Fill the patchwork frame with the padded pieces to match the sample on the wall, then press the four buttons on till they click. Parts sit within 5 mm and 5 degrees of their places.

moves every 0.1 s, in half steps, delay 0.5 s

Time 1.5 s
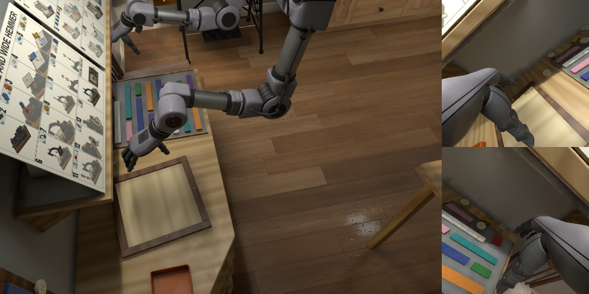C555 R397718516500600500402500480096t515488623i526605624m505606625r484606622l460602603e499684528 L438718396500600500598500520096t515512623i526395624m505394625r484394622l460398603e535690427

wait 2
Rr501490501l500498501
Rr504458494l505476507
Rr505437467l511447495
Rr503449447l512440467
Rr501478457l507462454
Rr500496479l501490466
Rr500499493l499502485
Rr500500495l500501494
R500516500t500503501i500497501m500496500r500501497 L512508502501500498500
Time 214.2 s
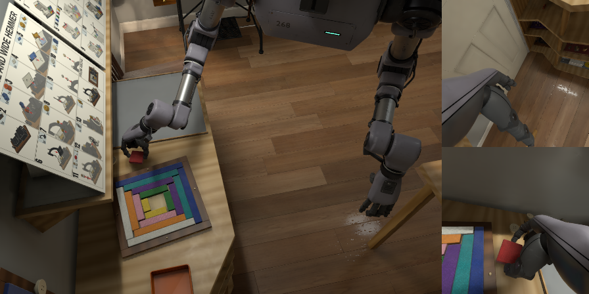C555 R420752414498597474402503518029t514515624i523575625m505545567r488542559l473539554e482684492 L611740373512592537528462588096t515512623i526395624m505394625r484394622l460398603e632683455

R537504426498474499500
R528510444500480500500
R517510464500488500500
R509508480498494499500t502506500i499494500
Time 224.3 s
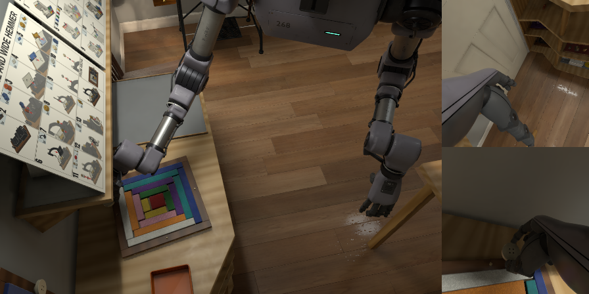C555 R401752374501597474401504509021t515522624i523571626m505545564r488543556l472540551e472688450 L611740373512592537528462588096t515512623i526395624m505394625r484394622l460398603e632683455

hold
hold
R512508490497500501500
R523516478
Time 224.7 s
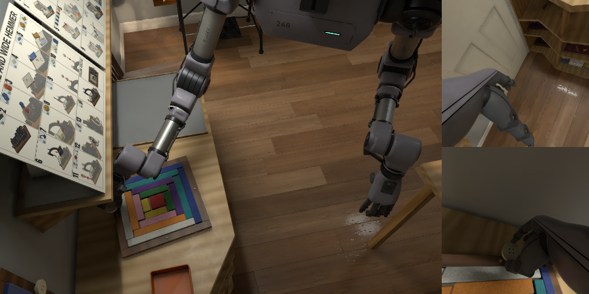C555 R403753371502597474400504505021t515522624i523571626m505545564r488543556l472540551e474688447 L611740373512592537528462588096t515512623i526395624m505394625r484394622l460398603e632683455

R519518481
R506514494
R499512502
R499510502
R500510500
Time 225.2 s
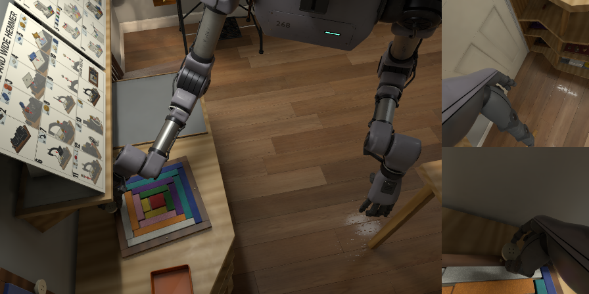C555 R404754370502596474400503505021t515522624i523571626m505545564r488543556l472540551e475688446 L611740373512592537529462588096t515512623i526395624m505394625r484394622l460398603e633683455

R498510499
hold
hold
hold
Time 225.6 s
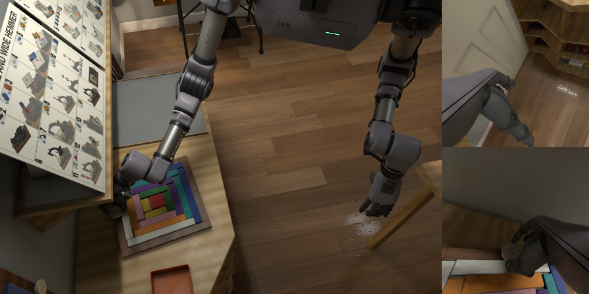C555 R406758368502596473400503505021t515522624i523571626m505545564r488543556l472540551e476688443 L611740373512592537528461588096t515512623i526395624m505394625r484394622l460398603e632683455

hold
R502502501
Rt501506499i500494499
Rt500502500i500498500
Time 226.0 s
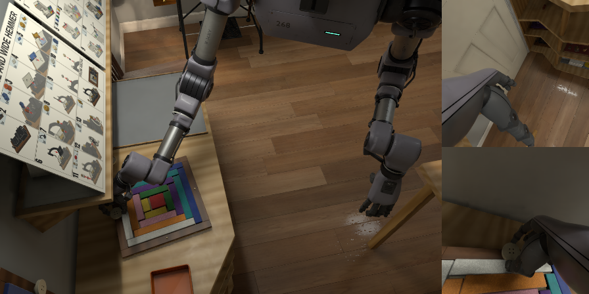C555 R406759367502596473400503505021t514522624i523571626m505545564r488543556l472540551e476688442 L611740373512592537528462588096t515512623i526395624m505394625r484394622l460398603e632683455

Rt500499500i500501500
hold
Rt500498500
Ri500501500
Rt500496500i500503500
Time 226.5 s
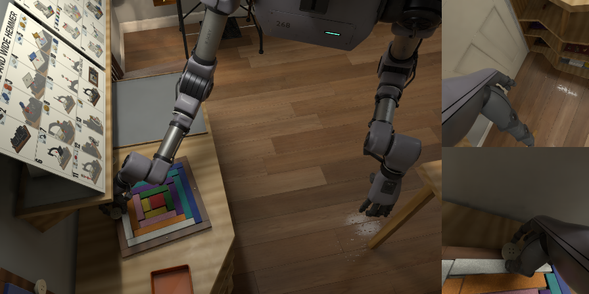C555 R406759367502596473400503505021t515522624i523571626m505545564r488543556l472540551e476688442 L611740373512592537528462588096t515512623i526395624m505394625r484394622l460398603e633683455

Rt500492500i501506500m500499503r500499503l500499502
Rt500491500m500500506r500499505l500499504
Rt500492500i500502500m500499507r500499505l501498505
R500500500m500500506r500499505l500499505
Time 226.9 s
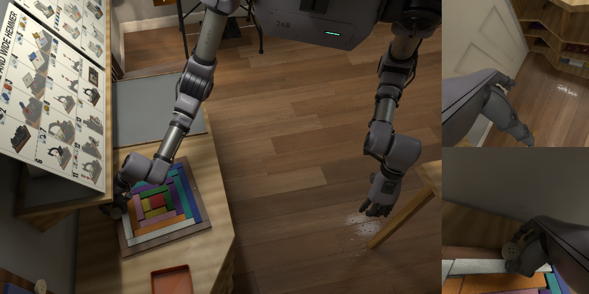C555 R406759368502596473400503505022t515521624i523573626m505545564r488543556l472540551e476688442 L611740373512592537528462588096t515512623i526395624m505394625r484394622l460398603e633683455

R500488500m500500505r500499505l500499504
R503476499502500501500t500501500m500500503l500500503
R513474498514498497500t500504500
R527480497529498491500
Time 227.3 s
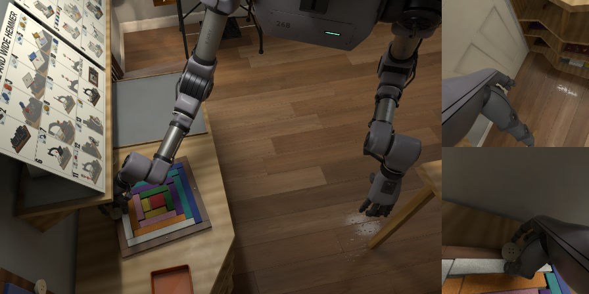C555 R406760368502596473400503505030t515515624i523578626m505544567r488542559l473539553e476688442 L611740373512592537528462588096t515512623i526395624m505394625r484394622l460398603e633683455

R532490493534498489500
R532500493531498490500
R520512497522498493500
R507520498
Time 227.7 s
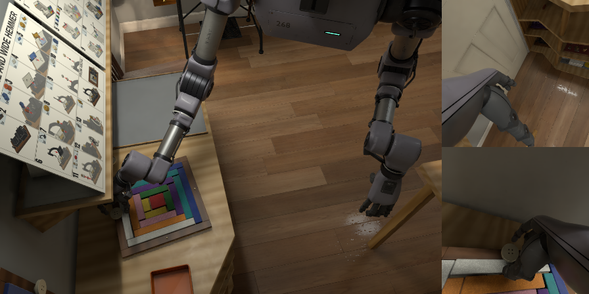C555 R406757368502597474400503505034t515511624i523578626m505544574r489540565l473537559e476688443 L611740373512592537528461588096t515512623i526395624m505394625r484394622l460398603e633683455

R499516502
R503518503i500502500
R506518502
R508514503i501505500
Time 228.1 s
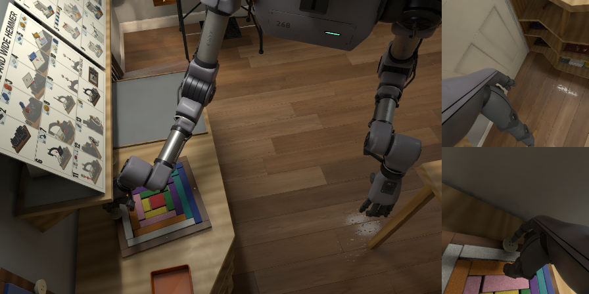C555 R413755368509600496401509505031t515515624i523578626m505543574r489540566l473538559e479687435 L611740373512592537528462588096t515512623i526395624m505394625r484394622l460398603e632683455

R509494503i501507501
R508474503
R500474500
Ri500499500
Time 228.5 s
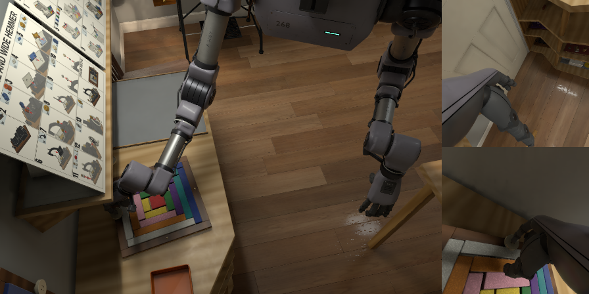C555 R413757367509600499400509505029t515515624i523574625m505543574r489540566l473538559e479686433 L611740373512592537529462588096t515512623i526395624m505394625r484394622l460398603e632683455

R500498500i500498500
hold
R501500504
R510498520499504502500
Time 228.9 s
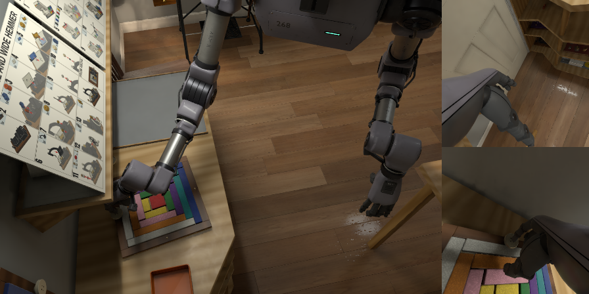C555 R414754368510600499401510505031t515515624i523580626m505543574r489540566l473538559e479687434 L612740373512592537528461588096t515512623i526395624m505394625r484394622l460398603e633684455

R521496543501510503500
R533500569501514503500
R540500584501518504500
R542500591501520504500
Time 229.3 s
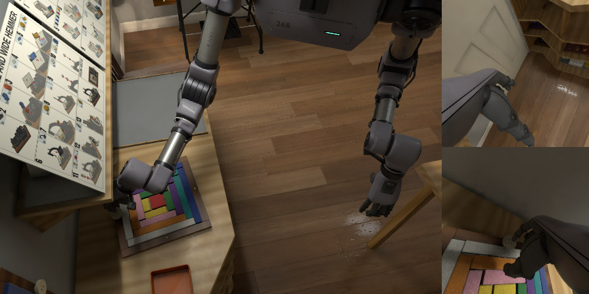C555 R414753368510599499401510505031t515515624i523578626m505543574r489540566l473538559e479687434 L611740373512592537528462588096t515512623i526395624m505394625r484394622l460398603e633683455

R543502594502520505500
R542502591502518505500
R544502590502520505500
R541502587502520505500
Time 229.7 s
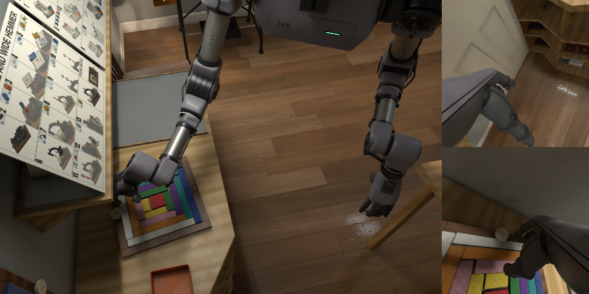C555 R418752377508600499401508511031t515515624i523578626m505543574r489540566l473538559e482690444 L611740373512592537528462588096t515512623i526395624m505394625r484394622l460398603e633683455

R537502579501516503500
R528500563501512503500
R522500546502510501500
R511500523502506501500
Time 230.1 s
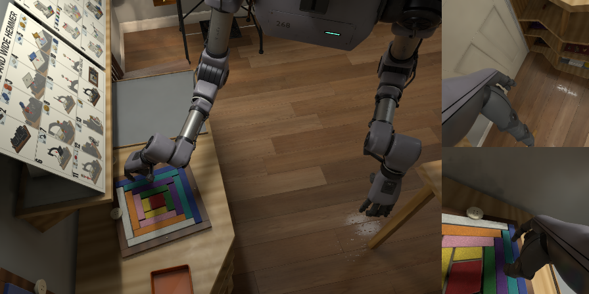C555 R427752397504600499403504525031t515515624i523578626m505543574r489540566l473538559e490692462 L611740373512592537528461588096t515512623i526395624m505394625r484394622l460398603e633683455

hold
R500500500
hold
B500500499
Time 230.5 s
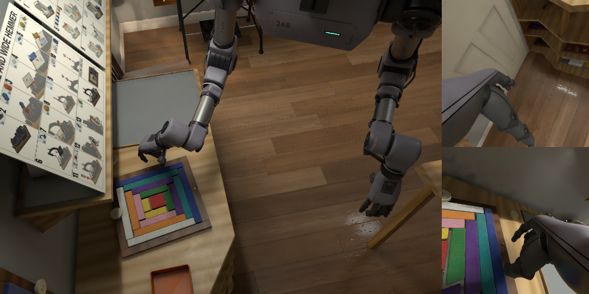C555 R435752414500600499407501537031t515515624i523578626m505543574r489540566l473538559e497691477 L611740373512592537528461588096t515512623i526395624m505394625r484394622l460398603e633683455

B500497492
B502493480
R497500501 B504488465
B505483452
B506479442
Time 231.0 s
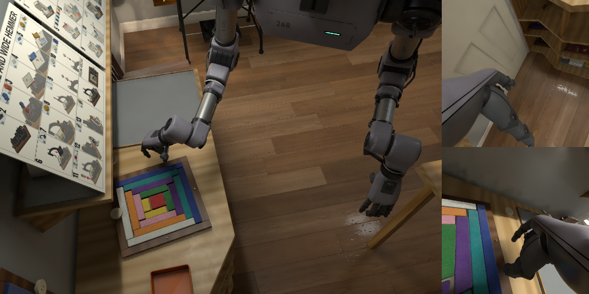C555 R436752417500600500408500540031t515515624i523578626m505543574r489540566l473538559e498691479 L611740373512592537528462588096t515512623i526395624m505394625r484394622l460398603e632683455

B507476434
B507474429
B507474428
B507475430
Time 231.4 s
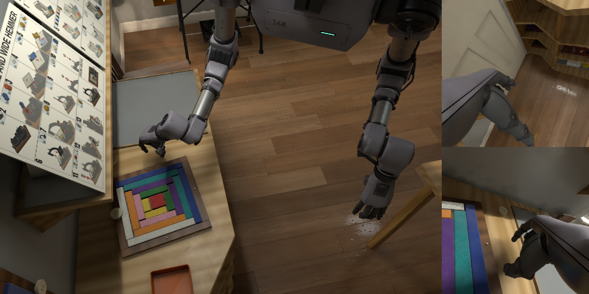C555 R432752425500600500411500545031t515515624i523578626m505543574r489540566l473538559e497691483 L604740370514592536534461586096t515512623i526395624m505394625r484394622l460398603e630683451

B507476434
B506479443
B505483452
B504487464
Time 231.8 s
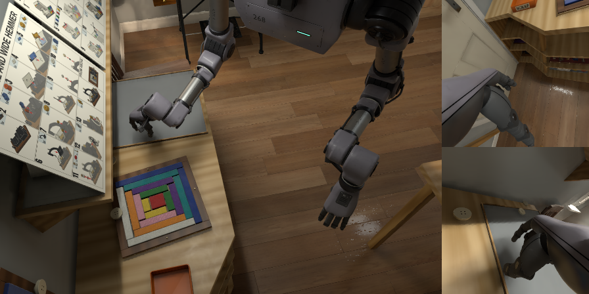C555 R419752451500600500421500562031t515515624i523578626m505543574r489540566l473538559e494691495 L577740364521592532550461578096t515512623i526395624m505394625r484394622l460398603e618684438

B502493478
hold
hold
hold
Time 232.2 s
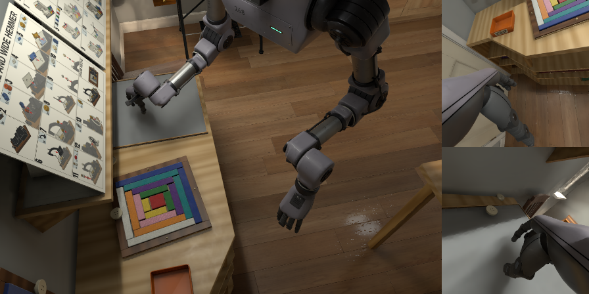C555 R410752480500600500435500576031t515515624i523578626m505543574r489540566l473538559e493691508 L548740363527592528564461566096t515512623i526395624m505394625r484394622l460398603e603684427

hold
hold
hold
R478500503497504503500
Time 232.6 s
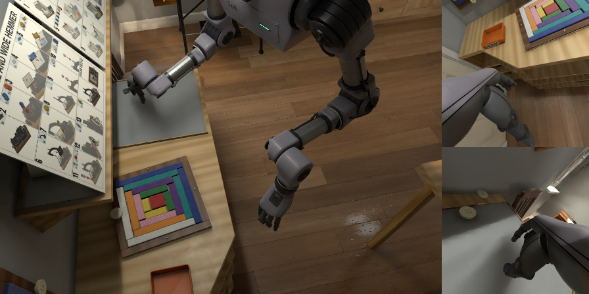C555 R409752491500600500441500581031t515515624i523578626m505543574r489540566l473538559e494691513 L538740364529592525569461561096t515512623i526395624m505394625r484394622l460398603e597684424

R452500508493508508500
R428498512489512513500
R414500514486516516500
R406500513485518518500
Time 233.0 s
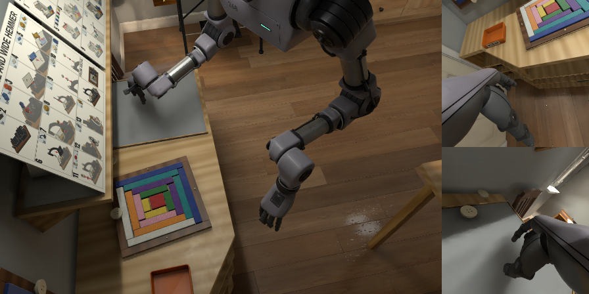C555 R410752491500600500441500581031t515515624i523578626m505543574r489540566l473538559e494691513 L538740364529592525569462561096t515512623i526395624m505394625r484394622l460398603e598683424

R404498514487518519500
R406498513489518519500
R408500514488518521500
R406502513488518521500
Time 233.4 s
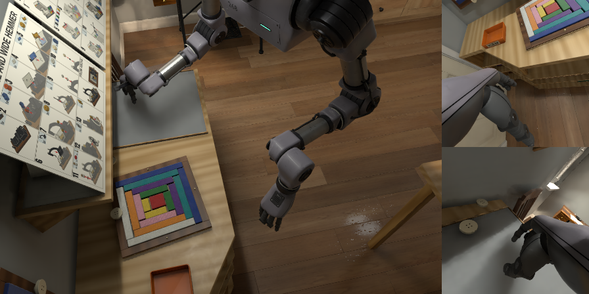C555 R398752492493600494447501585031t515515624i523578626m505543574r489540566l473538559e486691515 L538740364529592526569462561096t515512623i526395624m505394625r484394622l460398603e598683424

R411502513489518519500
R420506510491516518500
R429512508494514517500
R451518506495510513500
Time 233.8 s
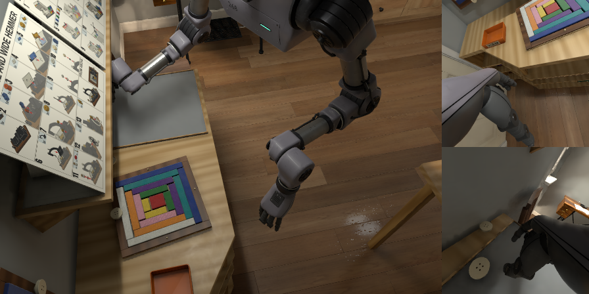C555 R376752495477596486459504591031t515515624i523578626m505543574r489540566l473538559e471689515 L538740364529592525569462561096t515512623i526395624m505394625r484394622l460398603e598683424

R471520504497506508500
R487518502499502504500
R494510498
hold
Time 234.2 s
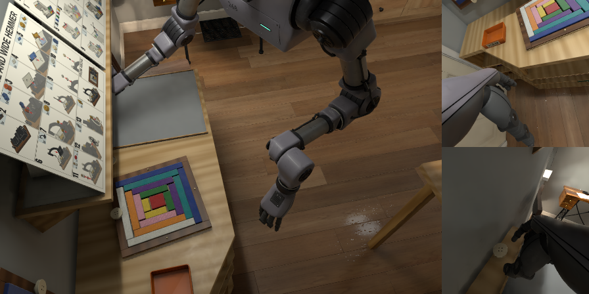C555 R356753497462591482470506595031t515515624i523578626m505543574r489540566l473538559e458687509 L538740364529592525569462561096t515512623i526395624m505394625r484394622l460398603e598683424

R502502501
hold
hold
hold
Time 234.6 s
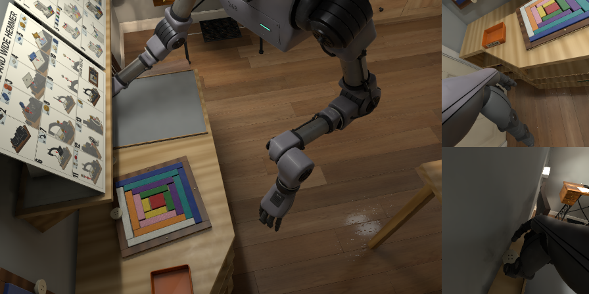C555 R350757498457588482473507596031t515515624i523578626m505543574r489540566l473538559e451685503 L538740364529592525569462561096t515512623i526395624m505394625r484394622l460398603e598683424

hold
hold
R499500497
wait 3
R500520500
R503538499
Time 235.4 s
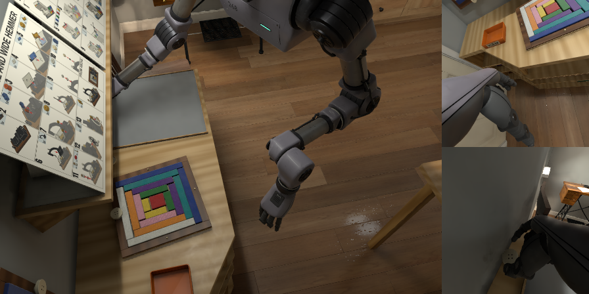C555 R350757498457588482473507596031t515515624i523578626m505543574r489540566l473538559e451685503 L538740364529592525569462561096t515512623i526395624m505394625r484394622l460398603e598683424

R503534497
R502522501
R500510500
hold
hold
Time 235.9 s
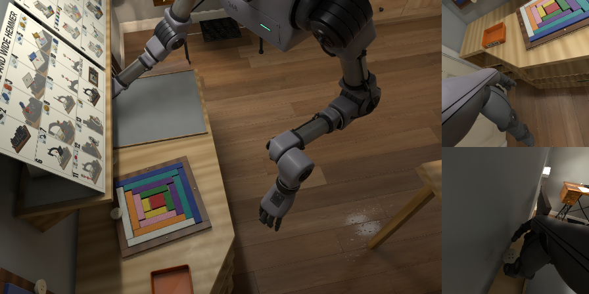C555 R350759498457588482473507596031t515515624i523578626m505543574r489540566l473538559e451685501 L538740364529592526569462561096t515512623i526395624m505394625r484394622l460398603e598683424

Rt500501500i500498500
Rt500505500i500495500
hold
Rt500504500i500495500
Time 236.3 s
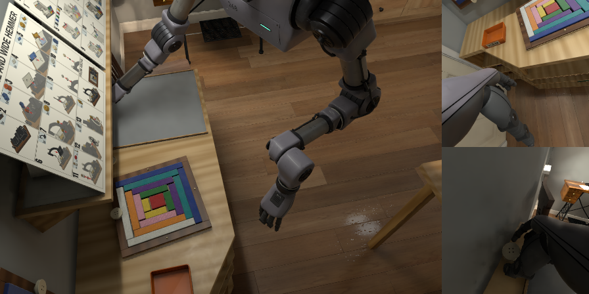C555 R350764498457588482473507596031t515515624i523578626m505543574r489540566l473538559e449684498 L538740364529592525569462561096t515512623i526395624m505394625r484394622l460398603e598683424

Rt500504500i500495500
Ri500495500
Rt500499500i500499500
Rt500504500i499495499
Rt500508499i499492498m500500497r500500497l500500497
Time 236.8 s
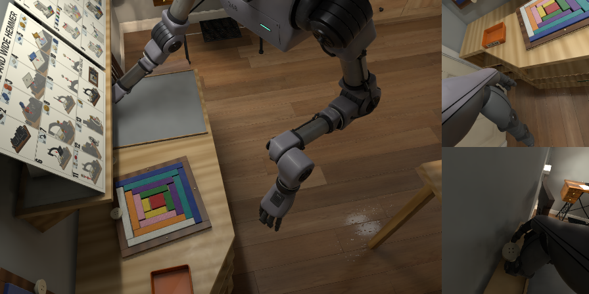C555 R350764497457588482473507596024t515519624i523574626m505543574r489540566l473538559e449684498 L538740364529592526569462561096t515512623i526395624m505394625r484394622l460398603e598683424

hold
R500498500t501509498i499491498m500500497r500500497
R500480500m500500497r500500497l500500498
R501460496m500500497l500500498
R513450481500490500500m500500497r500500497l500500498
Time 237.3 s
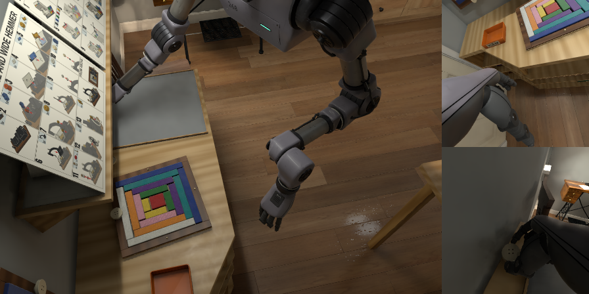C555 R350764497457588482473507596022t515520624i523571626m505543574r489540566l473538559e449684498 L538740364529592525569462561096t515512623i526395624m505394625r484394622l460398603e598683424

R527452461500478500500m500500497r500501497l500501498
R537468450500472500500
R536486447500470500500m500500497r500501498l500501498
R534496446500470500500
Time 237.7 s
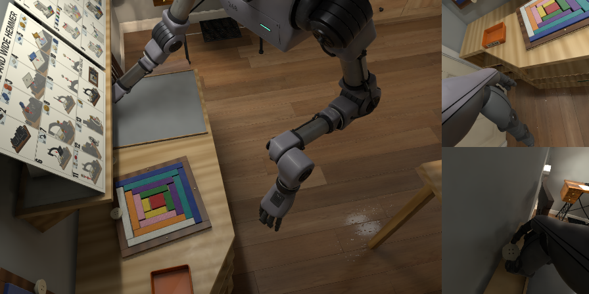C555 R350761497457588482473507596020t514521624i523570626m505544569r489540561l473538556e451685501 L538740364529592526569462561096t515512623i526395624m505394625r484394622l460398603e598683424

R533498450500472500500
R527500461497476501500t502509499m500501499r500501499l500501499
R518500473498484499500
R507500486500492500500
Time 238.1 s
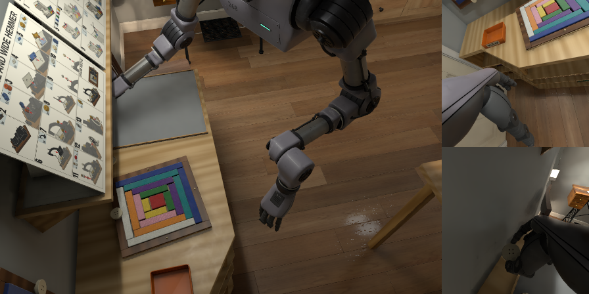C555 R356753490460588476461507592020t514521624i523570626m505544566r488541558l473538554e458687506 L538740364529592526569461561096t515512623i526395624m505394625r484394622l460398603e598683424

hold
hold
R502500501
B500500501
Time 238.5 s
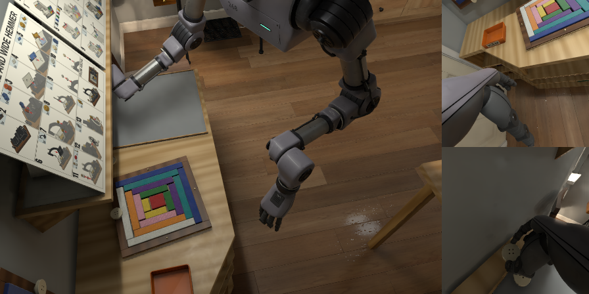C555 R363752479465588469443507582021t514521624i523570626m505544564r488542557l473539552e466690508 L538740364529592525569461561096t515512623i526395624m505394625r484394622l460398603e598683424

R500500500 B499502506
B497504515
B495506525
B494509536
B492511545
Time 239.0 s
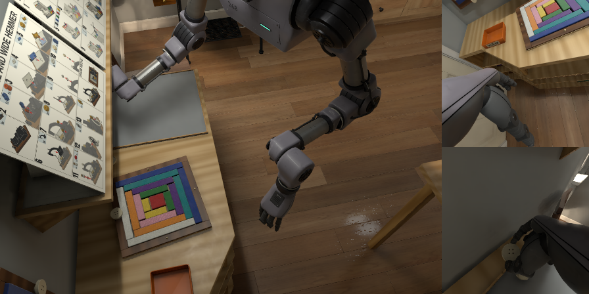C555 R364752477466588467440507580021t515521624i523570626m505545564r488543556l472540552e467690507 L538740364529592525569462561096t515512623i526395624m505394625r484394622l460398603e598683424

B490513554
B488515562
B488516566
B487517572
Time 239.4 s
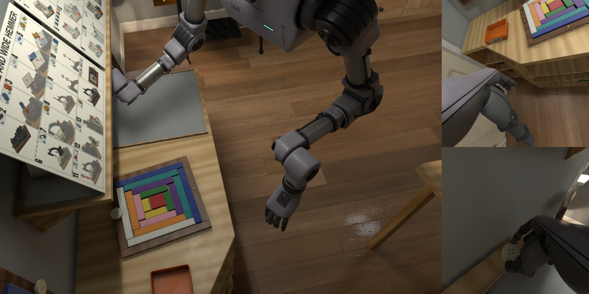C555 R365752470468588466437507577021t515521624i523570626m505545564r488543556l472540552e467690504 L544740364528592527566462564096t515512623i526395624m505394625r484394622l460398603e601683426

B486518577
B485518578
B485518579
B485518576
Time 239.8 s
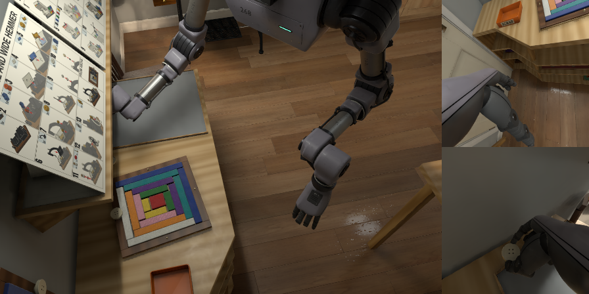C555 R372753442474588461425507566021t515521624i523570626m505545564r488543556l472540552e467690492 L566740366523592531555462574096t515512623i526395624m505394625r484394622l460398603e612683436

B486518574
B487517571
B488515566
B489514560
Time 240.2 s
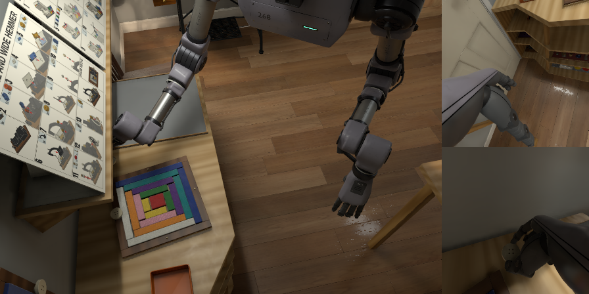C555 R390752404483588456412506547021t515521624i523570626m505545564r488543556l472540552e471690475 L596740375515592535537462585096t515512623i526395624m505394625r484394622l460398603e625683454

B490513553
B492511545
B494508534
B496506524
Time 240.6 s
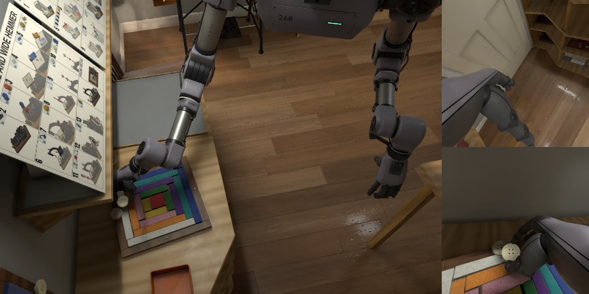C555 R416753372494588454404506526021t515521624i523570626m505545564r488543556l472540552e478690459 L623740391507592538516462591096t515512623i526395624m505394625r484394622l460398603e633683474

B497503514
hold
hold
hold
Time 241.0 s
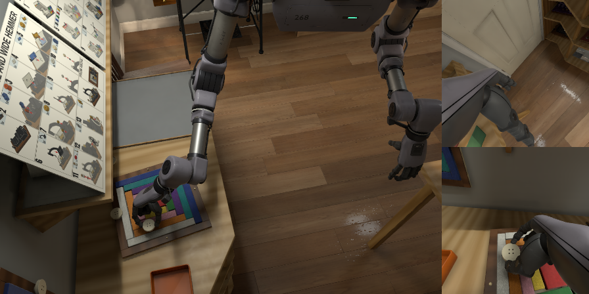C555 R439753353501588453401507510021t515521624i523570626m505545564r488543556l472540552e486690449 L640740405500592538501462592096t515512623i526395624m505394625r484394622l460398603e636683490

hold
hold
hold
R515514495501498498500
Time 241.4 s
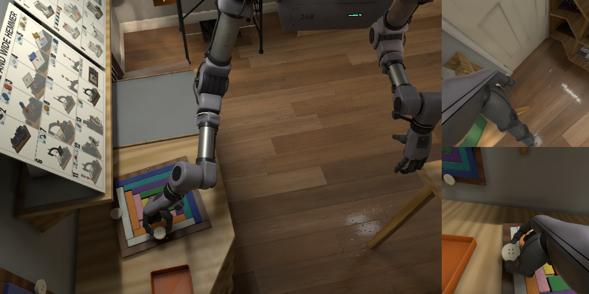C555 R446753348504588453400507505021t515521624i523570626m505545564r488543556l472540552e488690447 L644740411499592538496462592096t515512623i526395624m505394625r484394622l460398603e636683494

R529526489501496498500
R524524492
R508514496
R498510499
